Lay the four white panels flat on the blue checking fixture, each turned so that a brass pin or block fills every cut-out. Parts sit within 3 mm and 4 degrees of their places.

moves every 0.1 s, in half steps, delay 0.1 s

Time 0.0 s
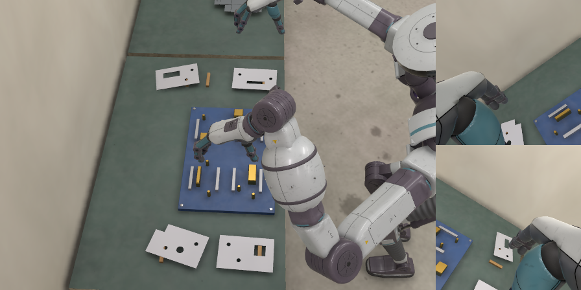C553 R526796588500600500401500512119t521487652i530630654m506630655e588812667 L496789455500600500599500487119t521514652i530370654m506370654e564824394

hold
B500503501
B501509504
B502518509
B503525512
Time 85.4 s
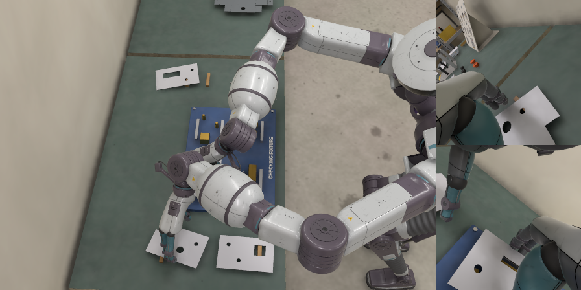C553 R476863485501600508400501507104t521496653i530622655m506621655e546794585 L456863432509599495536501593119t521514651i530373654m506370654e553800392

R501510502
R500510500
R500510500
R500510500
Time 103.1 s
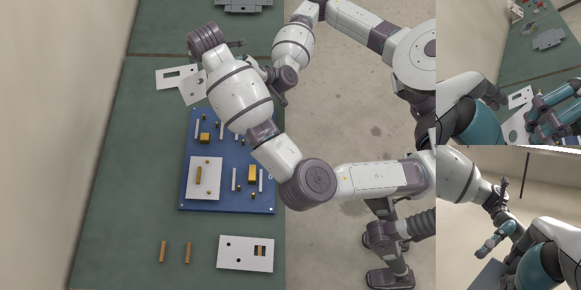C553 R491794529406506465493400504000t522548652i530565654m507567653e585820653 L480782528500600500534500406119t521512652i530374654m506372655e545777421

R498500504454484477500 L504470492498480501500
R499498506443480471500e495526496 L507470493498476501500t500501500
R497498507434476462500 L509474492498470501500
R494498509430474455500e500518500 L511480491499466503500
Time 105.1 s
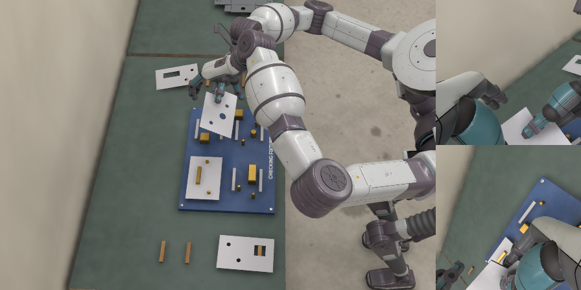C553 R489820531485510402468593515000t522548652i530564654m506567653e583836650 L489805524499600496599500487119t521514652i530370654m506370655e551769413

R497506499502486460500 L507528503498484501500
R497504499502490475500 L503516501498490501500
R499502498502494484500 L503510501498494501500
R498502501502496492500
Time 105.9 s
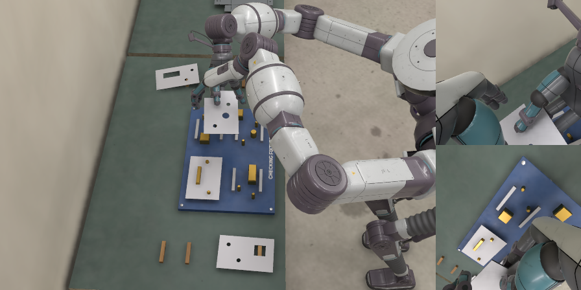C553 R488822531501512401500599512000t522548652i530564654m506567654e574834641 L490812525499600494600501501119t521514652i530370654m506370655e550770417

L504512488504500507500
L507526478508502512500e512514456
L506526480508502509500
L502518492
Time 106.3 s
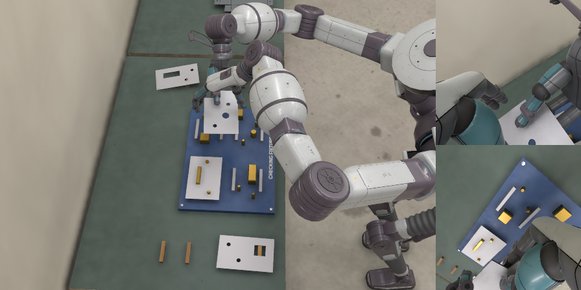C553 R488822531501512401500599512000t522548652i530564654m506567654e574834641 L491815522493600498600507500119t521514652i530370654m506370655e551772412

L498518501
Rt504517494m500494497 L498522504
L498520501
L499516498
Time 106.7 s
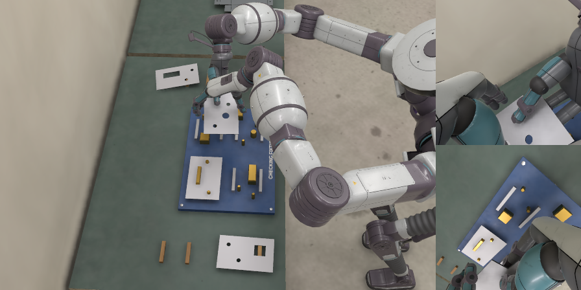C553 R488822531501512401500599512000t522548652i530564654m506566654e574834641 L491819522493600499600507500119t521514652i530370653m506370655e551774410

L502510499
L501506502t500496501i500505501m500501500
L503504501t500493502i500507501m500505500
L503502501i500507501m500506500
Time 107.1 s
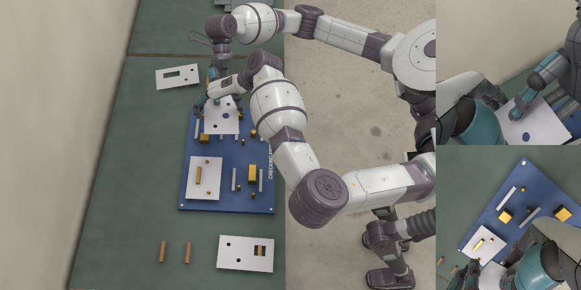C553 R488822531501512401500599512000t522548652i530564654m506566653e574834641 L491821522493600499600507500119t521512652i530373654m506371655e550775410

L504500499t500494501i500505500
L504500499t500501500i499500500m500504500
L504500499m500504500
Li500500501m500504500
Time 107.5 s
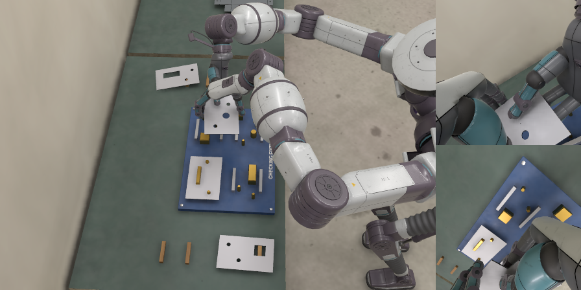C553 R489822531501512401500599512000t522548652i530564654m506566653e574834641 L492821522493600499600507500111t521508653i530376654m506377655e550776410

L500500500t500497501i500506501m500501500
L498500501t500492502i500509501m500501500
L498500501t500488502i500511501m500502500
L498500501t500489502
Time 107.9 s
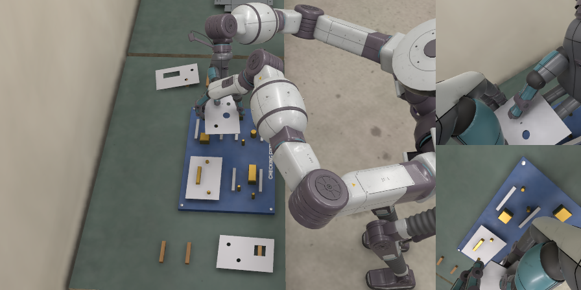C553 R489822531501512401500599512000t522548652i530564654m506566653e574834641 L491821522493600499600507500108t521507654i529379654m506378655e550776410

Lt501490502m500503500
hold
hold
L500498500498500501500t501495501i500504501m500501500
Lt500499500i500499500m500499500
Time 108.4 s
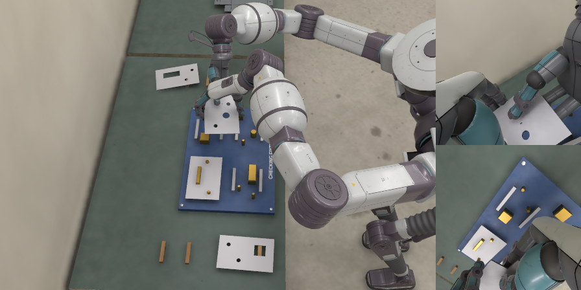C553 R488822531501512401500599512000t522548652i530564654m506566653e574834641 L491821522493600499600507500107t521506654i530379654m506379655e550776410

L500500500t500501500
Lm500499500
Lt500501500i500499500m500499500
Lm500498500
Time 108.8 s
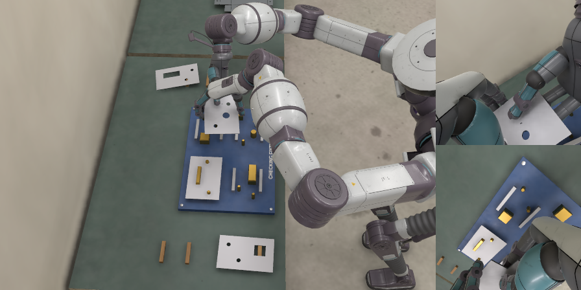C553 R488822531501512401500599512000t522548652i530564654m506566653e574834641 L491821522493600498600507500110t521508653i530378654m506378655e550775410

Lt500503499i500495500m500494500
Lt501505499i500497501m500493500
Li500496500m500494500
Li500498499
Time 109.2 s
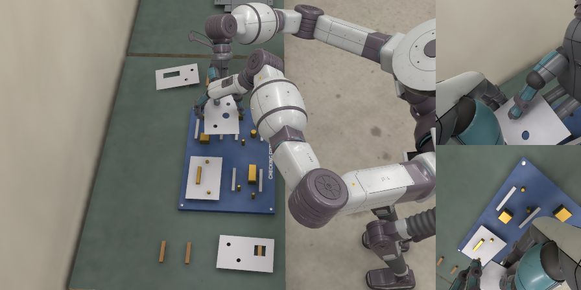C553 R488822531501512401500599512000t522548652i530564654m506566653e574834641 L491821522493600498600507500118t521511653i530372654m506373655e550775410

hold
hold
Li500499500
L498500501502498499500
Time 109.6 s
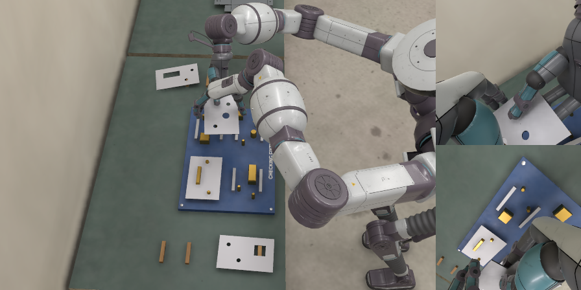C553 R488822531501512401500599512000t522548652i530564654m506566653e574834641 L491821522493600498600507500119t521513652i530371653m506370655e550775410

hold
L497500499502498499500
Lt500494502i500502501m500501500
L502500499502500499500i500505501m500505500
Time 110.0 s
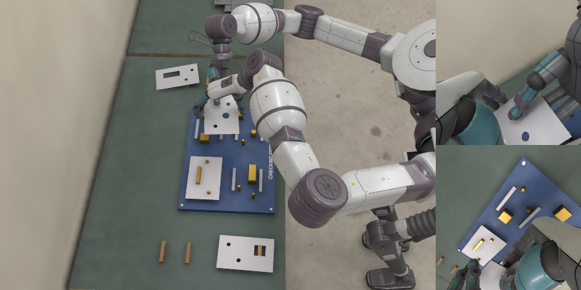C553 R488822531501512401500599512000t522548652i530564654m506566653e574834641 L491821522493600499600507501119t521514652i530370653m506370655e550776410

L506500501t500493501i500506501m500506500
L507500500t500495500i500506500
L506500501i500505500m500505500
Lt500497500i500500501m500505500
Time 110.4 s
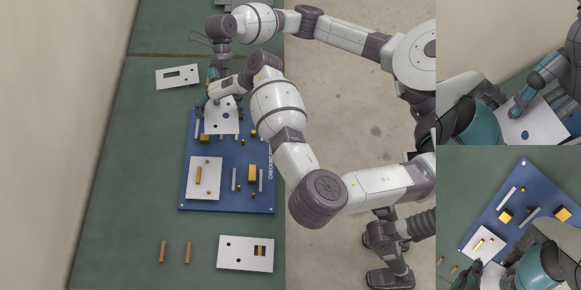C553 R488822531501512401500599512000t522548652i530564654m506566653e574834641 L492821522494600500600506501110t521506653i530376654m506375655e550776410

Lt500499500i500503501m500499500
Lt500495501i500507501m500499500
L497500499t500490502i500511501m500501500e503492501
Lt500487502i500510501m500504500
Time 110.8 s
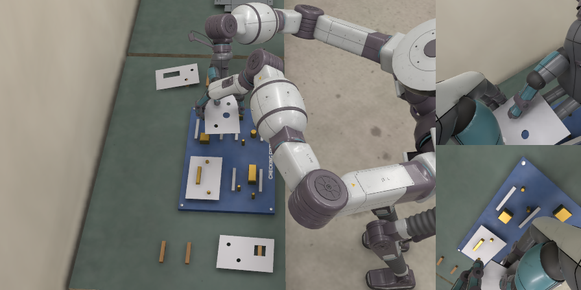C553 R489822531501512401500599512000t522548652i530564654m506566653e574834641 L492821522494600500600506501108t522505653i530377655m506376655e550776410

L497498499
Rm500494496
hold
hold
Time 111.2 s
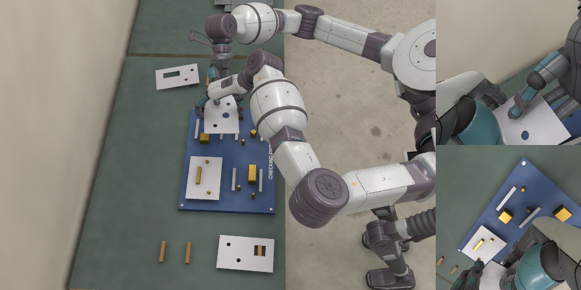C553 R488822531501512401500599512000t522548653i530564654m505566653e574834641 L491821522494600500600506501105t521504654i530378654m506378655e550775410

Rt502508498i500494498m501497499
R500500500500502500500t500499500i500501500m500500501
R501500502m500501500
R501500504500500500500t500501500m500499500
R499500510500498500500t500501500m500500499
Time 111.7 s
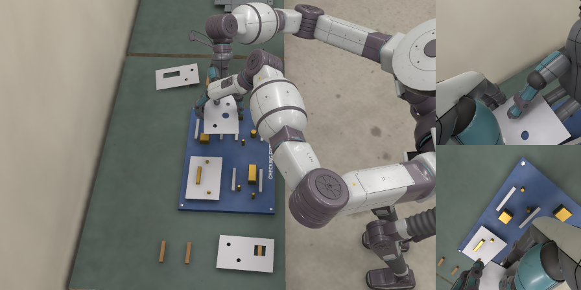C553 R488822531500512401500599512000t522546653i530566655m506567653e574834641 L491821522494600500600506501105t521504654i530378654m506378655e550775410

R499498517 Lt501489501
R500498526t500497499i500504500m500505500e512492514
R500496533t500492499i500511499m500510500 L501500502
R499492553500496500500t500486499i500517500m500513501 L508506504499500498500t501490501
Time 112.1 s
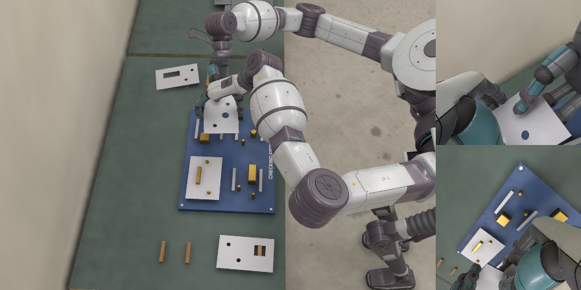C553 R488822536501512401500599512007t522543653i530569654m506572653e576833644 L491821522494600500600506501105t521503653i530378654m506378655e550775410

R496490570503492501500t500487500i500515500m500512501 L518518510499502498500t501491501i499507501m500501500
R492492575508484502500t500488501i500513501m500511501 L535538520496504498500t501492501
R489494567513474501500t500499501i500501501m500502501 L549554530495506496500t501493501i500506501
R484496551516462502500t500498500i500502500m500502500 L563570538494508494500t501494501i500505501m500500501e484512530
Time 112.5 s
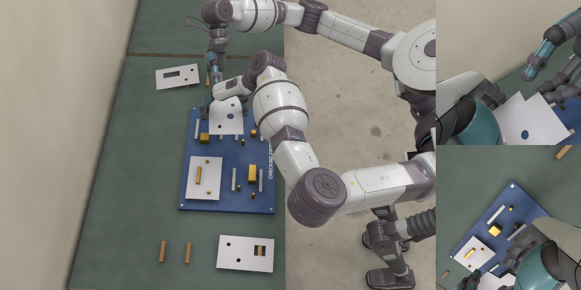C553 R488820549509516402498599516035t522529653i530585655m506585654e578831645 L496827525495600498600505499105t522504653i529378654m506378654e549776411

R479500533519454504500t500496500i500503500m500504500e448450450 L567580540494506494500t500495501e480514535
R477502520523448506500t500491500i500508500m500509500e447424444 L566584538492506496500i500504501e478522539
R478504517524446508500t500489500i500511500m500511500e451402444 L558586534495506496500t500494501i500505501m500501499e478528536
R476506518524446511500t500489500i500511500m500511500e460396443 L548576526498506497500t500491501i500507501e483528533
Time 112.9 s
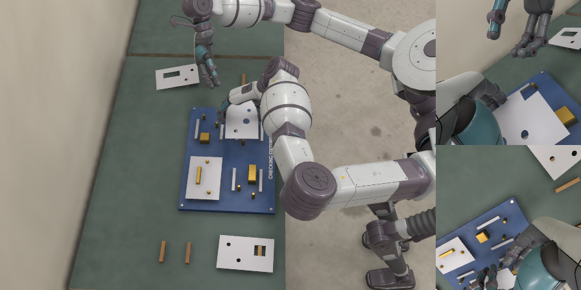C553 R485822557539529413488596527045t522524653i530590655m506590655e569821637 L510844533498600493600502494106t522504653i530378654m506378655e545780418

R475506521523446513500t500489500i500511500m500511500e465398439 L534564519498504497500t500490502m500502500e486526526
R474506522523446516500t500488500i500511500m500511500e468404437 L522546512
R474508522519446518500t500488500i500511500m500511500e475412440 L511528505t500492501m500501500
R475510524518446520500t500488500i500511500m500511500e485420445 L503514501500500500500
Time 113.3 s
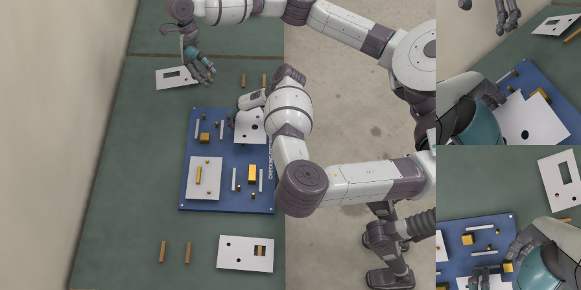C553 R481824563565545439468589532073t522511653i530604655m506604655e561800625 L516856537499600492600500492105t522504654i530378654m506378655e542785423

R477508523517446522500t500489500i500511500m500511500e490426452 Lt500490501i499508502m500502500
R479512526515446523500t500489500i500511500m500511500e490452463 L503502501
R477512527513444523500t500490500i500510500m500511500e496474476 Lt500492501i499507501m500501500
R477514527509446525500t500489499i500507500m500511500e501486494 Li500506501
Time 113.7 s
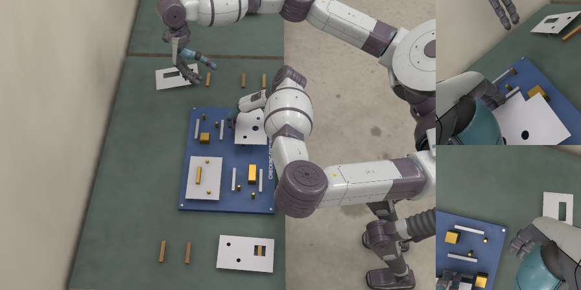C553 R476827570575560473444580523101t521496653i530618655m505618655e558787614 L517857536499600492600500492105t521504653i530378654m506378655e542786424

R477516527508446526500t500492499i500510499m500510500e504492507 Lt501493501
R479516530505446526500t500495499i500506499e509496518
R481518529502446525500i500505499e513502527
R482518531499446524500e520504537 Lt500494501
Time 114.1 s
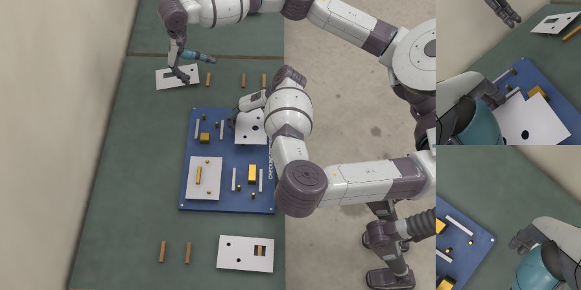C553 R471831578567574504426567500119t521486652i530629654m505629655e559785614 L517857537499600492600500492105t522504653i530378654m506378655e542786424

R482516531497446524500 Li500505501
R483516533494446523500
R483520533492448524500 Lm501500500
R484520534491448523500
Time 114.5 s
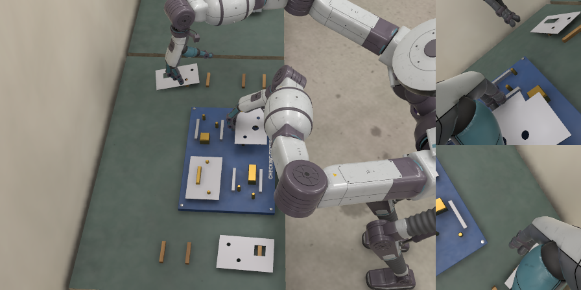C553 R466836586544586527422551464119t521486652i530630654m505630655e564789625 L517857537499600492600500492105t522504653i530378654m506378655e542786424

R484520534487446520500
R484522534484446520500
R484522537483448518500
R485522539482448517500 Lt500493501i499506501m499501500
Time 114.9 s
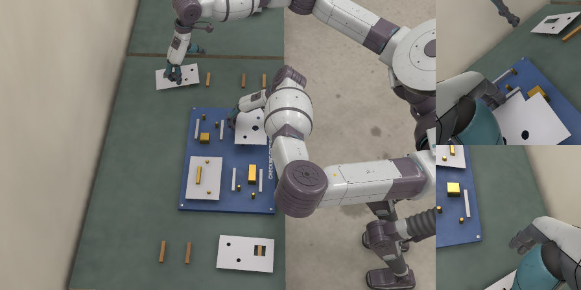C553 R462840592521593531434537435119t521486652i530630654m505630655e568794632 L517857537499600492600500492106t522504653i530378654m507378655e542786424

R484524537481446515500
R484526537479446512500
R484526537478446510500e494534499
R484528537477446508500
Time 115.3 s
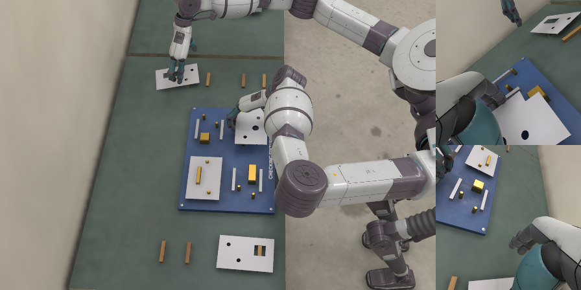C553 R458845600501598522462520410119t521486652i530630654m505630655e570804637 L517857537499600492600500492105t522504653i529378654m506378655e542786424

R483530535478446507500
R481538534479452504500
R480544532482458502500
R484548527488468500500
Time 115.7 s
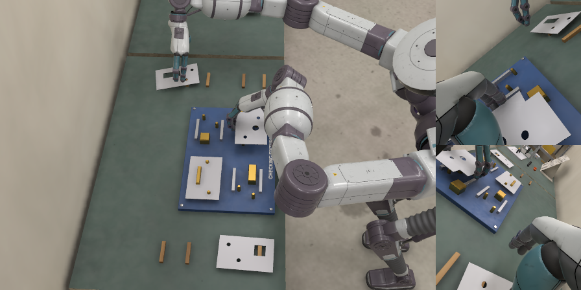C553 R453853608490599502500502400119t521486652i530630654m505630655e562812628 L517857537499600492600500492105t522504653i529378654m506378655e542786424

R488546518493478500500
R493536512
R497526507502496499500
R499512503
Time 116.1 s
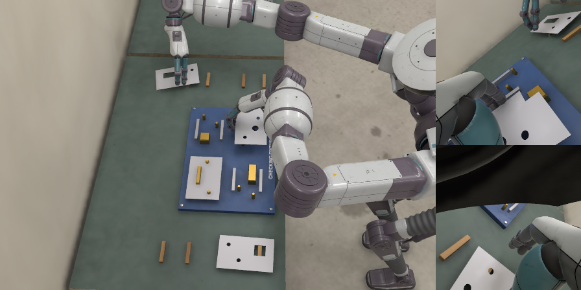C553 R451860610490599496510497401119t521486652i530630654m505630655e557814620 L517857536499600492600500492105t522504653i529378654m506378655e542786424

hold
hold
hold
L498504501
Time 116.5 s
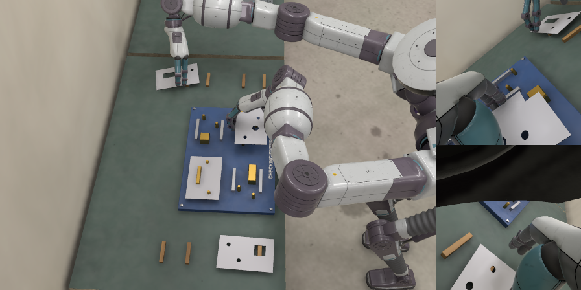C553 R451861610490599497511498401119t521486652i530630654m505630655e557814619 L517857537499600492600500492105t522504653i529378654m506378655e542786424

L497508502498500501500
L497510502
L497510502
R500500500 L497510502497502499500
